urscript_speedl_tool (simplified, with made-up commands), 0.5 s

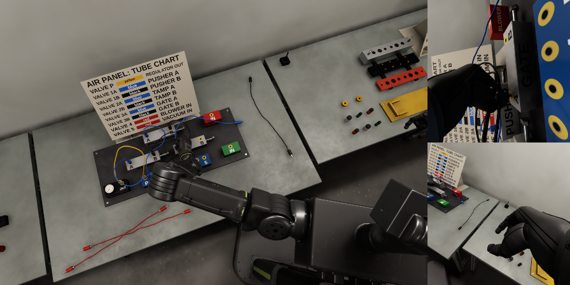R 644 840 347, -38 91 -18, -42 0 91, 15, tips 13 20 105, 13 58 105, 6 37 62, -8 34 55, -18 33 50. L -167 1150 412, -65 70 30, -34 9 -93, 3, tips 10 -28 104, 13 -50 106, 6 -38 53, -8 -36 47, -19 -35 43. Base. Camera 1220, -1 94 35, 100 1 0

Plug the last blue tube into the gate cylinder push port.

right: speedl(in_tool([0.001, 0.001, 0.000, 0.00, 0.00, 0.00]), a=5)
right: rq_move(210)
right: set_thumb([0.000, 0.000, 0.000])
right: set_index([0.000, 0.000, 0.000])
right: set_middle([0.000, 0.000, 0.000])
right: set_ring([0.000, 0.000, 0.000])
right: set_little([0.000, 0.000, 0.000])
left: speedl(in_tool([0.000, 0.000, 0.001, 0.00, 0.00, 0.00]), a=5)
left: rq_move(212)
left: set_thumb([-0.002, 0.045, 0.011])
left: set_index([-0.007, -0.050, 0.011])
left: set_middle([0.000, 0.002, 0.017])
left: set_ring([0.000, 0.006, 0.014])
left: set_little([0.003, 0.005, 0.014])
set_base([0.000, 0.000, 0.000])
